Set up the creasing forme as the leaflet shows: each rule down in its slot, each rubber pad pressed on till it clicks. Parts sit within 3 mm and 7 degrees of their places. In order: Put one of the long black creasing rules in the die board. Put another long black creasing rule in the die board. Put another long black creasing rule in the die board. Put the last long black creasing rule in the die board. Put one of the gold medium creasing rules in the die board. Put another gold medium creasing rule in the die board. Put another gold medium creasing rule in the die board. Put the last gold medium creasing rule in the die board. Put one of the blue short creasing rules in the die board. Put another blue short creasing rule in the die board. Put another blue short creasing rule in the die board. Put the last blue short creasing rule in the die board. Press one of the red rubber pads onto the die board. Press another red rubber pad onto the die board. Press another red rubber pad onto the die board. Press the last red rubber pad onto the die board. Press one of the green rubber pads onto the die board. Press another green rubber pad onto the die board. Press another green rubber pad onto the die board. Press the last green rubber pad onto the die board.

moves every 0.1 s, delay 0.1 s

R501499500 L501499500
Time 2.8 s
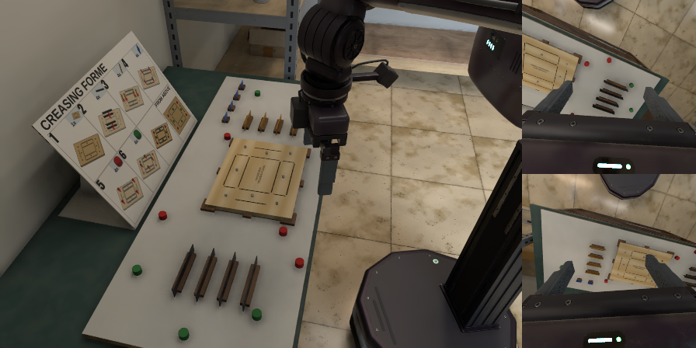C542 R543597478500600500507500400110e595514532 L519608378499600501508501400110e580533336

B503502496
L502500500 B511508484
B522515469
B532522457
B538526448
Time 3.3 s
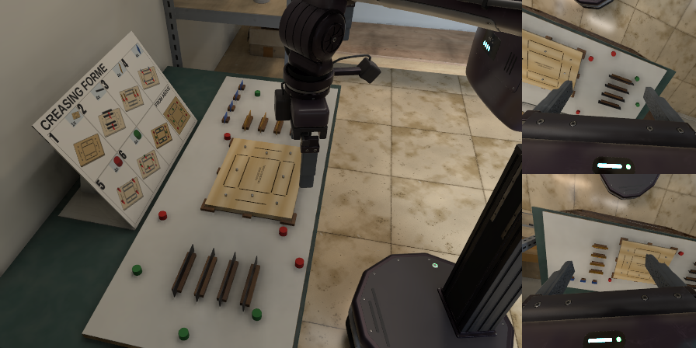C542 R541596480500600500501500400110e595513530 L510608382499600501501501400110e571533336

B542528443
B542528443
B538526447
B532521455
B523515467
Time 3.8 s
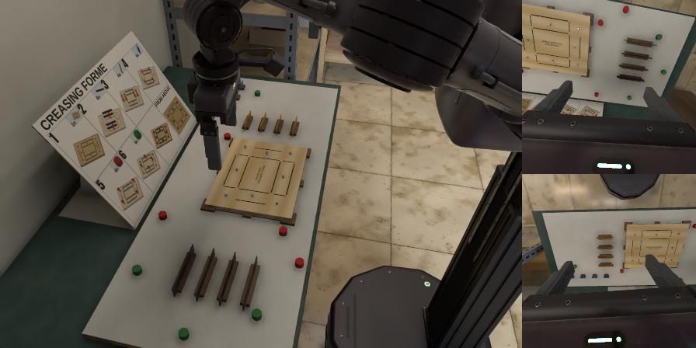C542 R529597485501600500480500402110e595513523 L479609395500600501480501402110e530533338

B513509482
hold
hold
hold
hold
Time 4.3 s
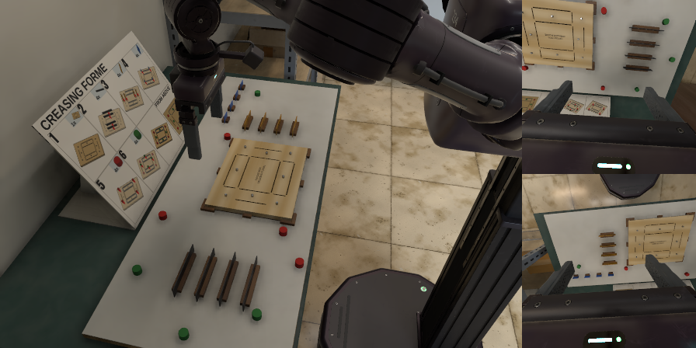C542 R528596487500600500475500403110e595514521 L474608399499600501476501403110e518532340

R498501500
hold
hold
hold
hold
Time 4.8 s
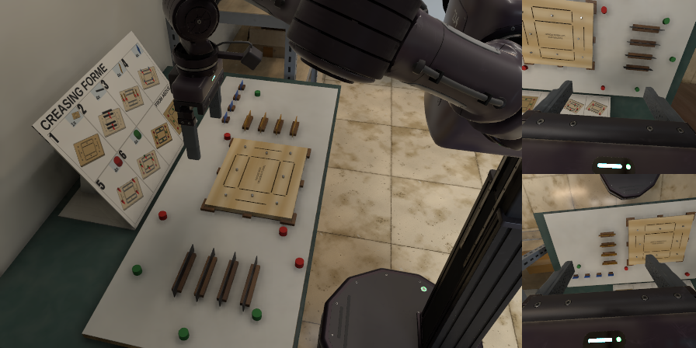C542 R528597487500600500475500403110e595513521 L473609399500600501476501403110e518533340

L501503498500503500460
L499508496500507500460e500499502
L497513493500510500460e502496502
L496516491500513500500e502496501
L496518490500515500460
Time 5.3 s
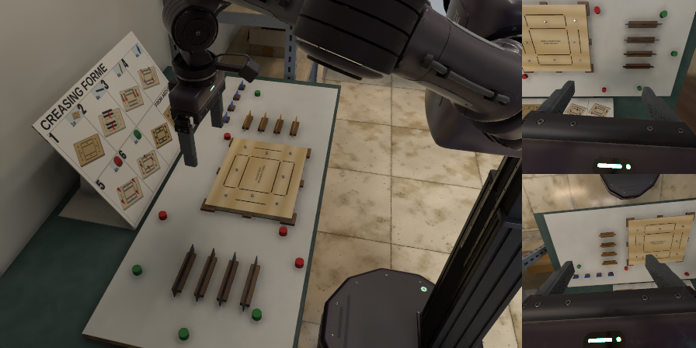C542 R528597487500600500475500403110e595514521 L472613397500600501464501407096e518532340

L497519490500517501460
L496520489500518501460
L495520489500518500460
L494521489500517500472
L495521490500517500500
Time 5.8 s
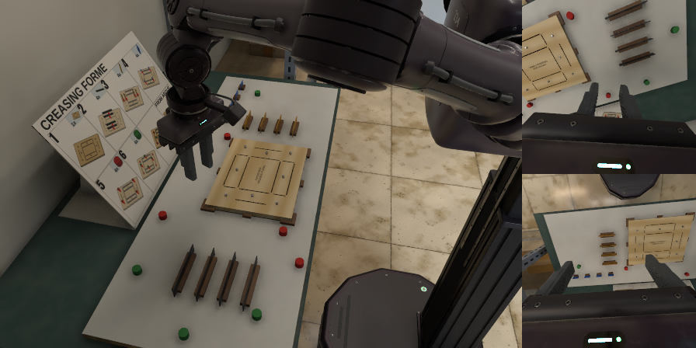C542 R528597487500600500475500403110e595513521 L469624392500600501435501424024e518534338

R501500500 L496521490500518500500
L496521490501518501500e495513497
L496521489501517501500
L495521489500517500500e494515498
L495521489500517500500
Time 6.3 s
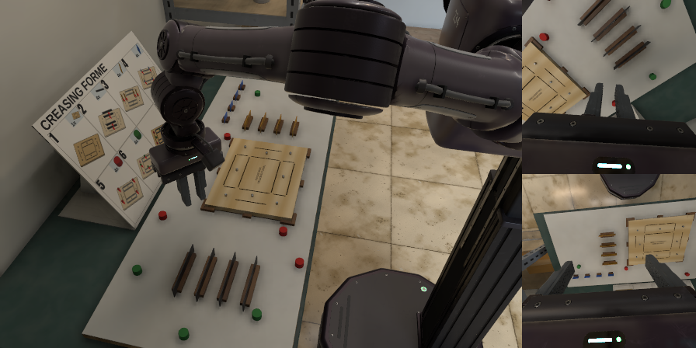C542 R528597487500600500475500403110e595514521 L466637386500600502413501450018e516540336

L495522489500518500500e494518498
L495521490500518501500e495520497
L495521490500517501500e495519498
L495520490500517500500e495518499
L496520490500518500500e496517500
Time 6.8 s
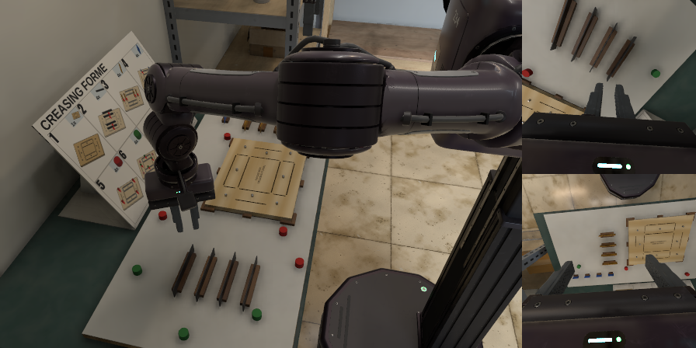C542 R528597487500600500475500403110e595514521 L462649380501600501402501482018e513549334

L496521490500518501500e497518499
L496520490500517501500
L496519490500516500500e497513502
L497517492500514500500
L498512494500511501500e498512500
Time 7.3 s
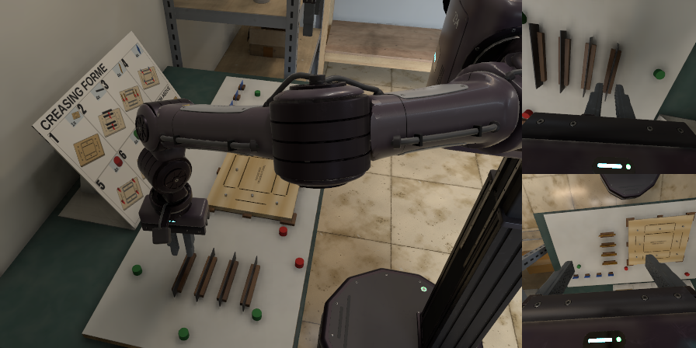C542 R528597487500600500475500403110e595514521 L459661375502600501401501515018e512558333

L499508496500508501500
L500504497
L501500499500501500500
L502499500
hold
hold
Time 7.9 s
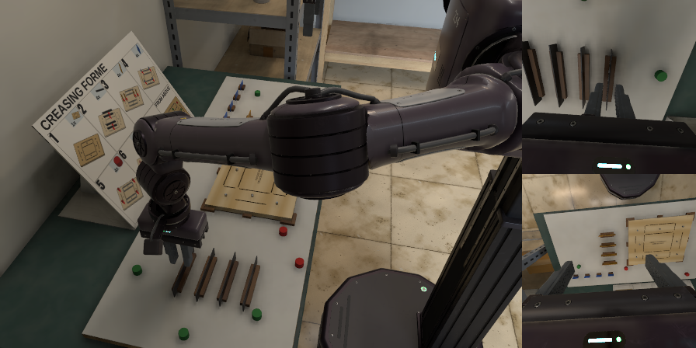C542 R528597487500600500475500403110e595514521 L458664373501600501403501525018e512561332

hold
hold
L502498500
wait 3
L501501501
L501503501
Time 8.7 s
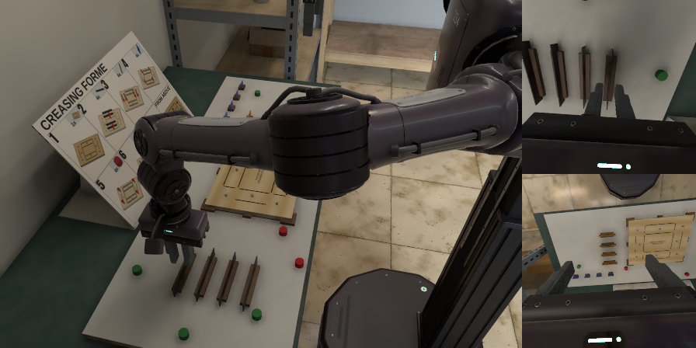C542 R528597487500600500475500403110e595514521 L459664373501600501403501525018e512561332

L501506500
L501509500
L501510500
L501509500
L502507500
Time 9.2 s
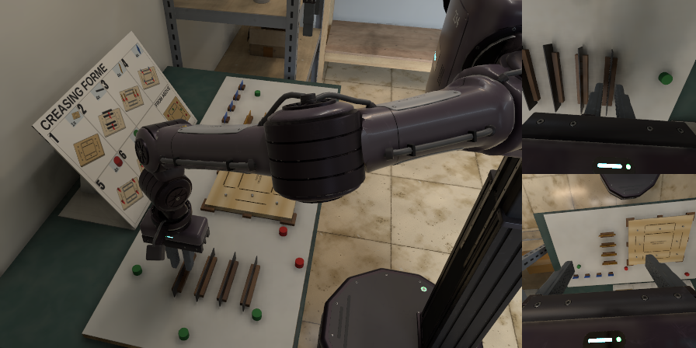C542 R528597487500600500475500403110e595514521 L458668374501600501403501524018e511563333

L502505500
L501502500
hold
hold
L501499500500500500482
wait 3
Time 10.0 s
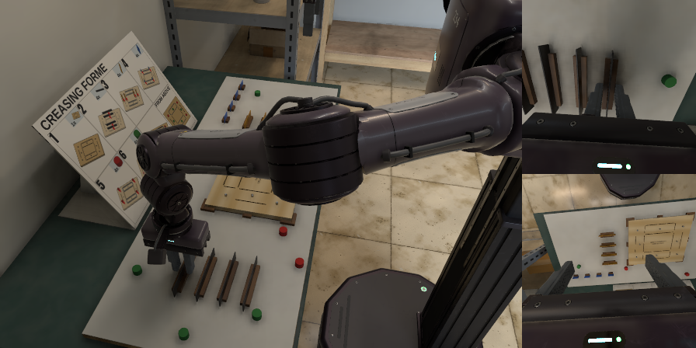C542 R528597487500600500475500403110e595514521 L458671374501600501403501525018e511564334

hold
hold
hold
hold
L501494500
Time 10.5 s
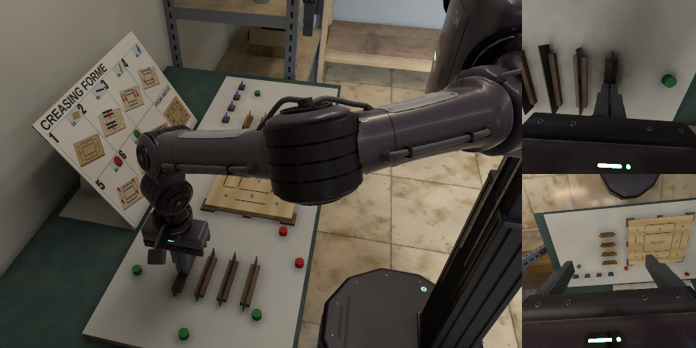C542 R528597487500600500475500403110e595514521 L458671374501600501403501525001e511564334

L501488500
L502483502
L503480506
L506481517
L510484527
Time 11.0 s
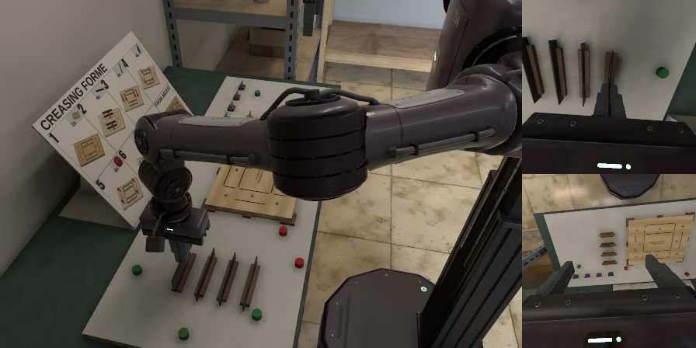C542 R528597487500600500475500403110e595514521 L459663376501600501403501524001e511561333

L511490534
L511495537
L511498538
L511499537
L511500536e493501527
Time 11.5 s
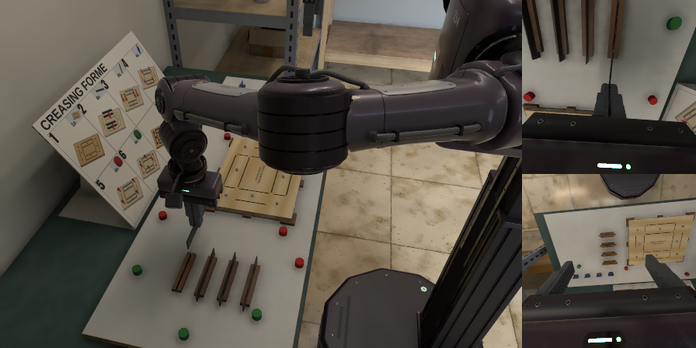C542 R528597487500600500475500403110e595514521 L465659395501600501403501525001e509560341

L510500536
L510500536
L511501537
L511501538
L511501539
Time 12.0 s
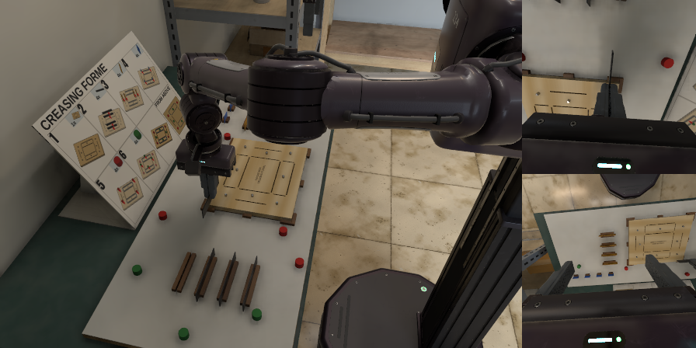C542 R528597487500600500475500403110e595514521 L470660416501600501403501525001e506562355

L511500537
L512499536e501502533
L511501534
L509503531
L508507526
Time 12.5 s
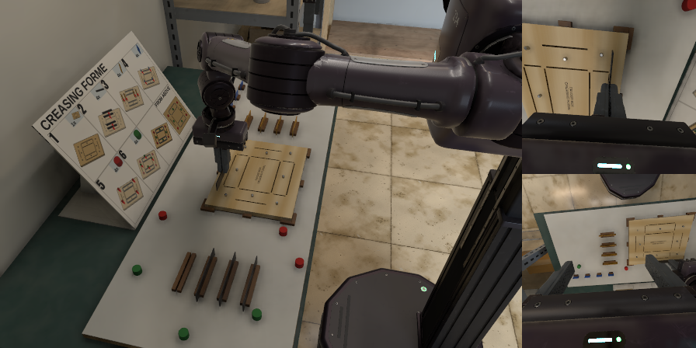C542 R528597487500600500475500403110e595514521 L476661437501600501403501525001e506564372

L506509521
L505508514
L503505509
L502503504
hold
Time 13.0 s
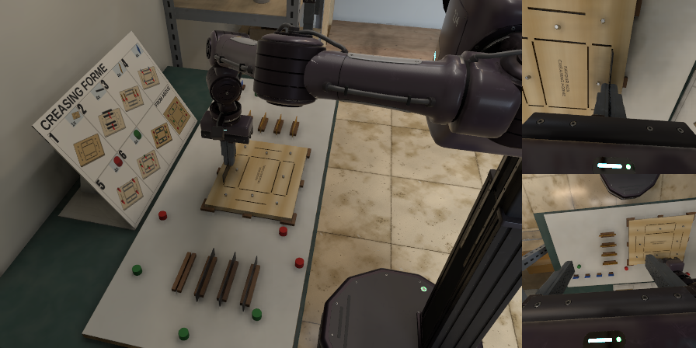C542 R528597487500600500475500403110e595514521 L479665446501600501403501525001e508568383

hold
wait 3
L500499497
hold
hold
hold
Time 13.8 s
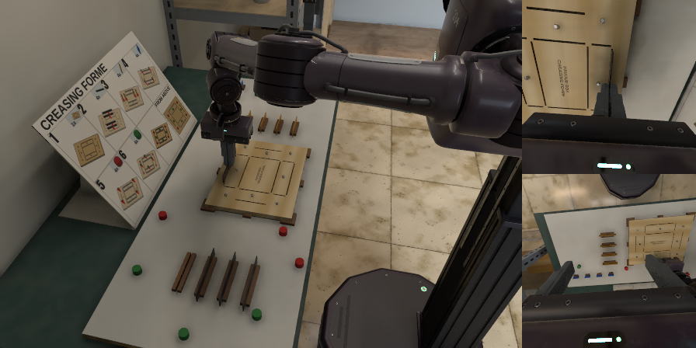C542 R528597487500600500475500403110e595514521 L479666446501600501403501525001e508568383

L501499498
L501500498
L501500497
L501500497
L501500498
hold
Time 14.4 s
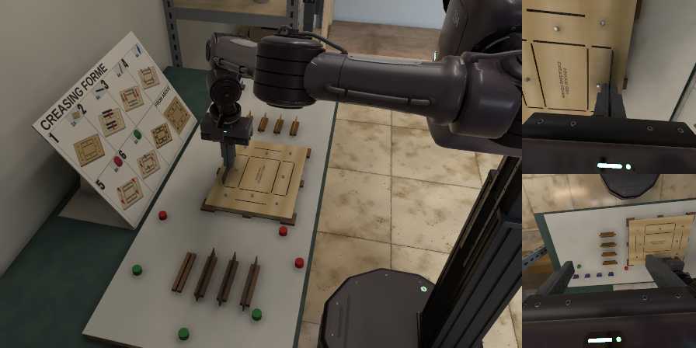C542 R528597487500600500475500403110e595514521 L478666445501600501403501524001e508569383

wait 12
L501499499
hold
L501500500
L501500500
hold
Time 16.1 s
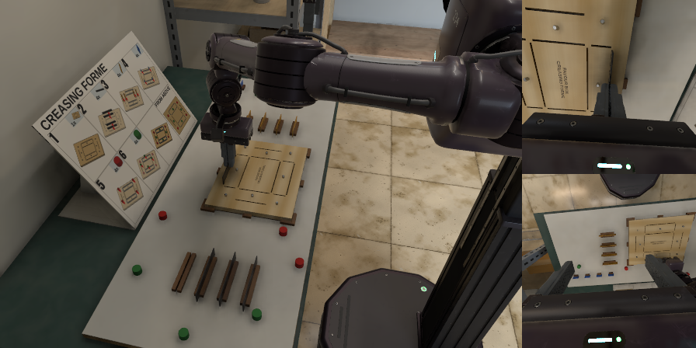C542 R528597487500600500475500403110e595514521 L479666446501600501403501525001e508569383

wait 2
L501500499
L501501499
L501501499
hold
L501501499
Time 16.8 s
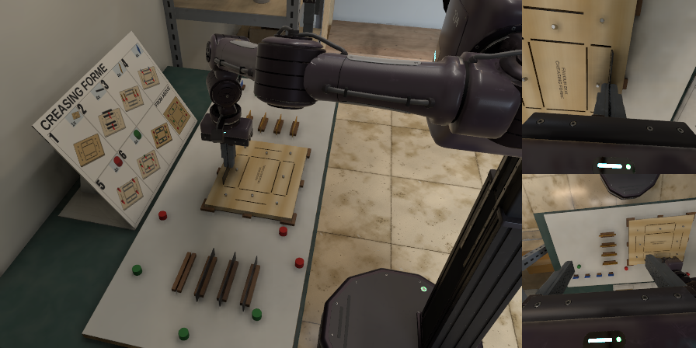C542 R528597487500600500475500403110e595514521 L478667446501600501403501524001e508569383

hold
L501501499
L501501499
hold
hold
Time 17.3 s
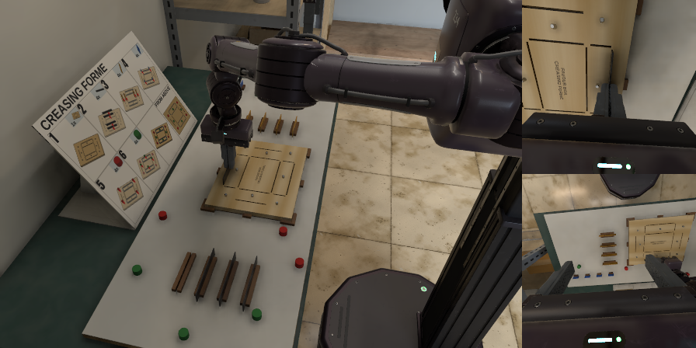C542 R528597487500600500475500403110e595514521 L478668446501600501403501524001e508570384

hold
L501501499
L501502499
L501503498
L501503498
L501502498
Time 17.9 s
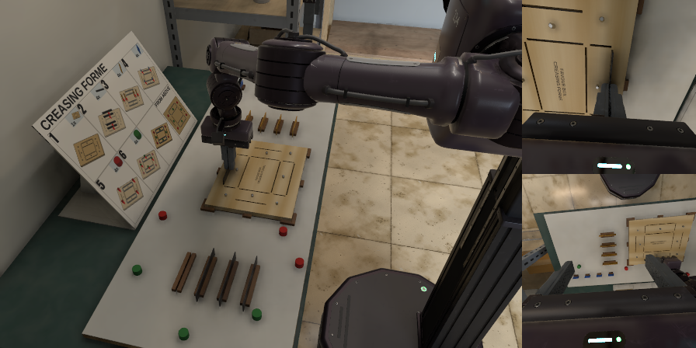C542 R528597487500600500475500403110e595514521 L479669446501600501403501525001e508571384

L501502498
L501502498
L501502498
hold
hold
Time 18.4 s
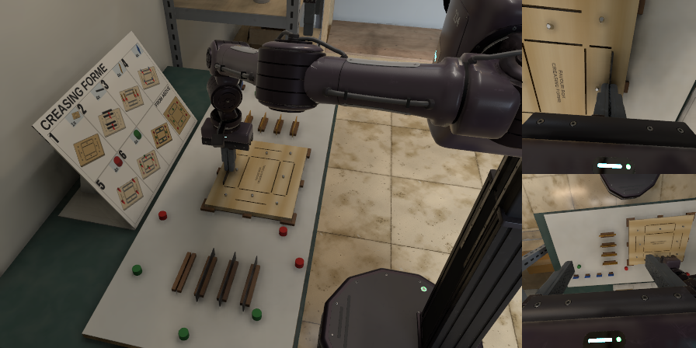C542 R528597487500600500475500403110e595514521 L478670446501600501403501525001e508571384

hold
L501501499500499500514
L501500499500499500508
L501500499500500500500
hold
hold
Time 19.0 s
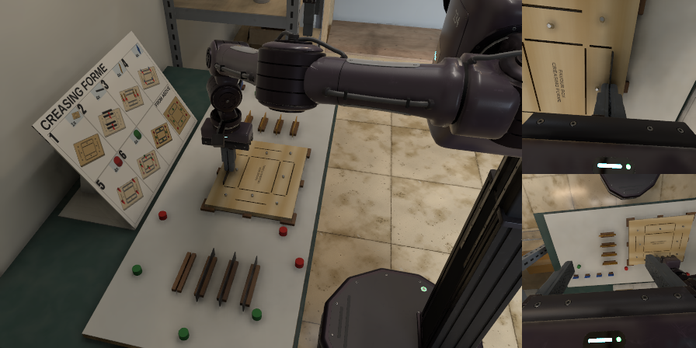C542 R528597487500600500475500403110e595514521 L478670446501600501403501524003e508571384

L501499498
hold
hold
hold
L501496499
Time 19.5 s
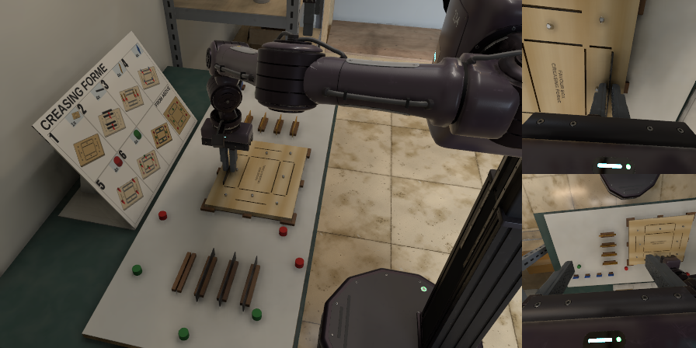C542 R528597487500600500475500403110e595514521 L478670446501600501403501524008e508571384

L501491498500500500507
L501486496
L500484492
L499484481
L498486471e495487474
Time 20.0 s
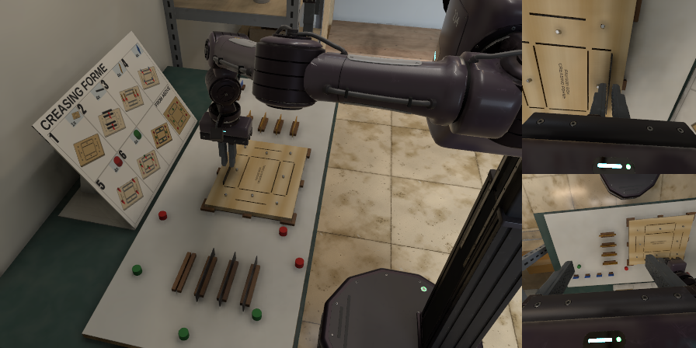C542 R528597487500600500475500403110e595514521 L478664443501600501403501524014e508568381

L497491463
L496494459
L496497457
L498499457
L498499458
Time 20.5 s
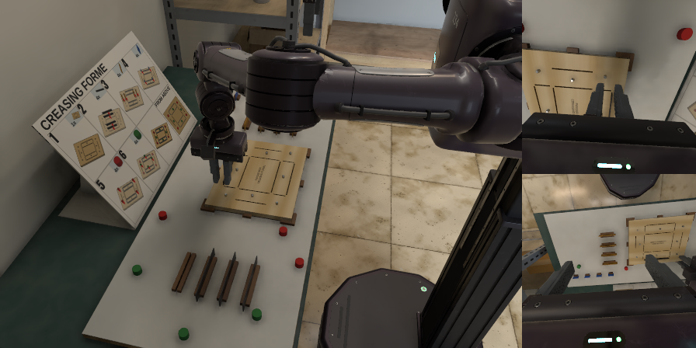C542 R528597487500600500475500403110e595514521 L475660422501600501403501524015e505563362

L498499458e504495469
L498500458
L497501459
L497502459
L497501459
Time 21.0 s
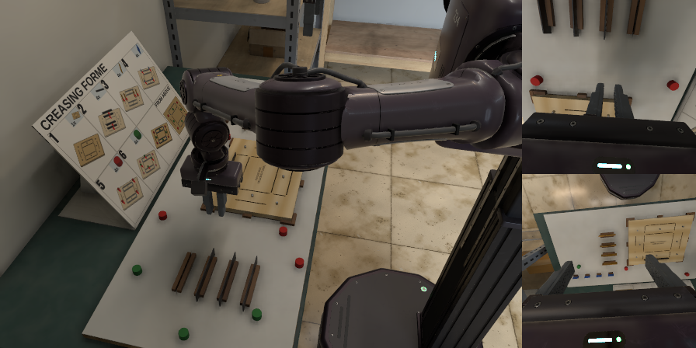C542 R528597487500600500475500403110e595513521 L473661399501600501403501524015e508561343

L497501459
L496502459e510497478
L496506461
L496509466
L498510474
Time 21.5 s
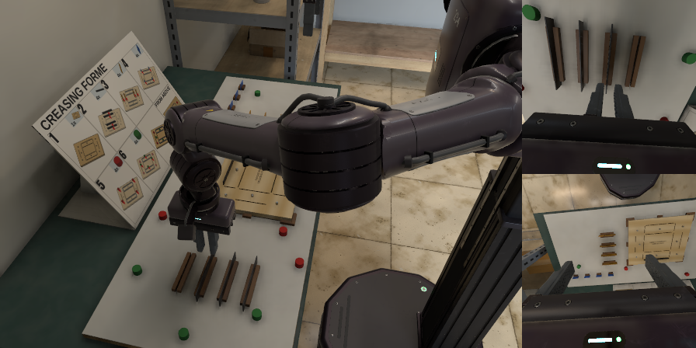C542 R528597487500600500475500403110e595513521 L470663377501600501403501524015e514561328

L499509483
L500507491
L501506497
L501506500
L501505501
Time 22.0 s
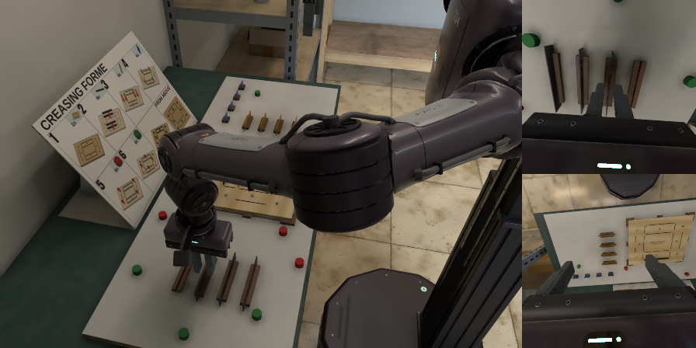C542 R528597487500600500475500403110e595513521 L469668370501600501403501524015e516563324

L501504501
L500504500
L501503500
L501502500
hold
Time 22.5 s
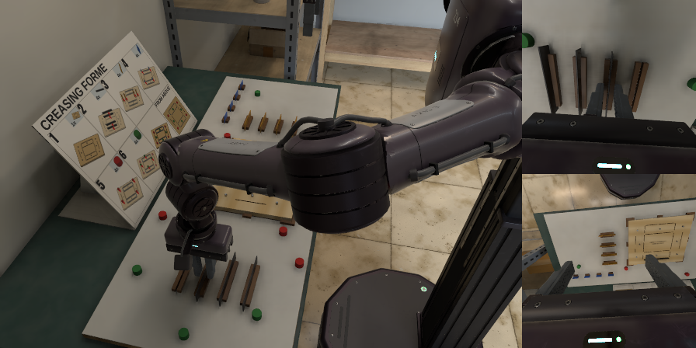C542 R528597487500600500475500403110e595513521 L469671371501600501403501524015e515564325

hold
L501499500500500500485
hold
hold
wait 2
L501499500
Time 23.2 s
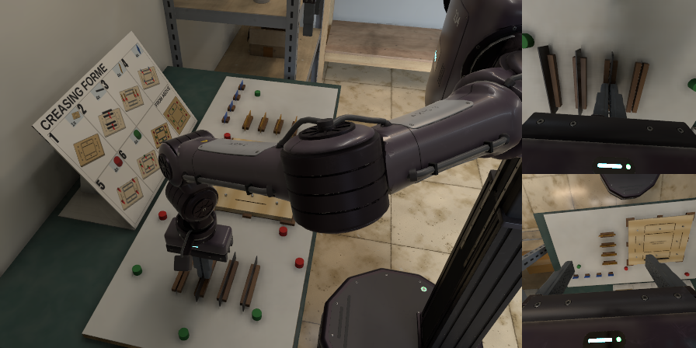C542 R528597487500600500475500403110e595513521 L469671370502600501403501524001e515565325

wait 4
L501499501
L501499502
hold
hold
L501499500
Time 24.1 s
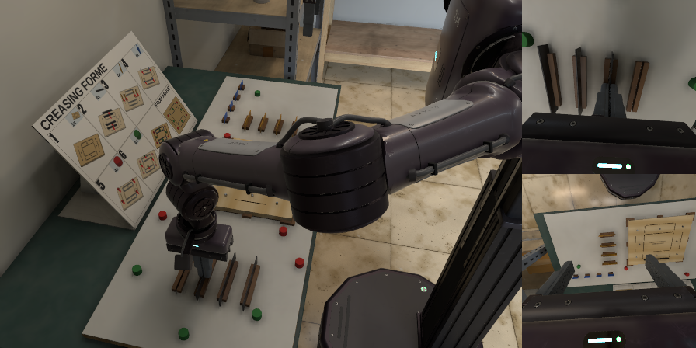C542 R528597487500600500475500403110e595513521 L469671371502600501403501524001e515565325

hold
L501494500
L501488501
L502483503
L503480507
L505482517e496491508
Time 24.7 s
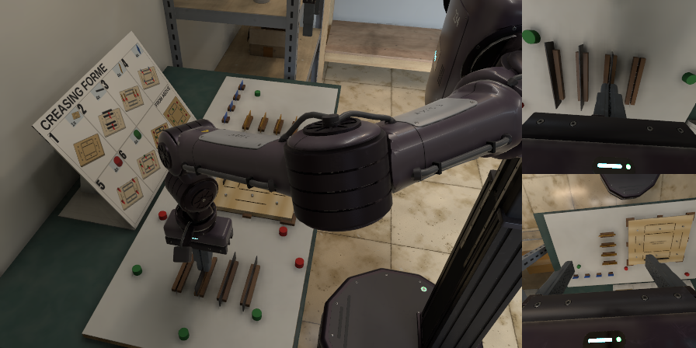C542 R528597487500600500475500403110e595513521 L469665372501600501403501524001e516563324

L507485527
L508491533
L508496536
L509498536
L510498536e489500527
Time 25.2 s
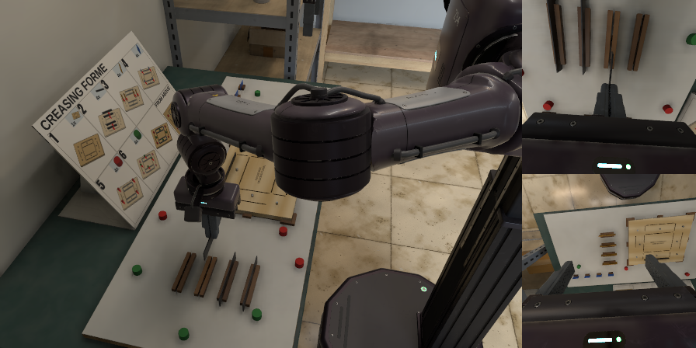C542 R528597487500600500475500403110e595513521 L473660388501600501403501524001e512560331

L510499537
L510499537
L511499536
L510499537
L510500537
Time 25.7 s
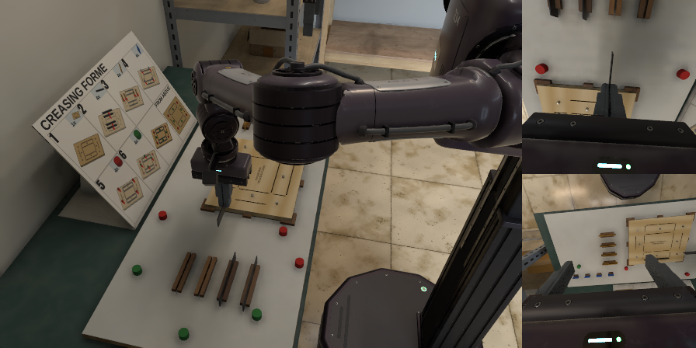C542 R528597487500600500475500403110e595513521 L478660409501600501403501524001e507561345

L510500537e495502533
L510501537
L510502536
L509503534
L508502533
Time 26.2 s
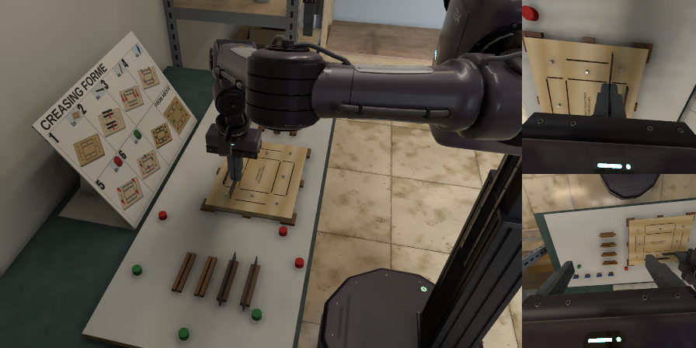C542 R528597487500600500475500403110e595513521 L484661430502600500403501524001e505563363

L508504527
L507507520
L504507514
L502505510
L501503505
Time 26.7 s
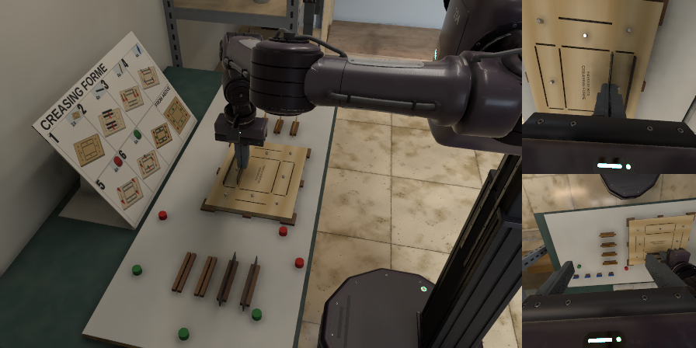C542 R528597487500600500475500403110e595513521 L487664443502600501403501524001e506567376

L501501500
L501501498
L501502499
hold
hold
